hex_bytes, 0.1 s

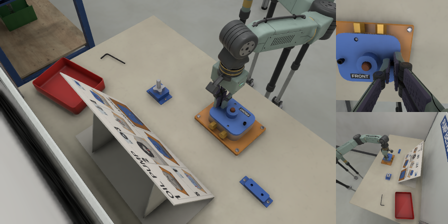R 162 691 518, 0 100 0, -69 0 72, 6. Base. Camera 766, -1 82 57, 100 1 0

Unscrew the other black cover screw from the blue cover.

7F57FE8017FF802548F10800800800
